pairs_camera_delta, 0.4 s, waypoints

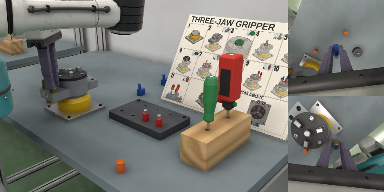R -264 -37 929, 4 93 36, -12 36 -92, 26. L -356 -155 1143, 4 92 38, 10 -38 92, 17. Base. Camera 414, -3 -93 -37

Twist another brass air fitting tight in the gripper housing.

R: position x=+0 y=+0 z=+0 rotation rx=+0.0 ry=+0.1 rz=+0.0 grip=-4 | L: position x=+0 y=+0 z=+0 rotation rx=-0.4 ry=-0.8 rz=+0.0 grip=-17 | base forward=+0 left=+0 turn_left=+0.0
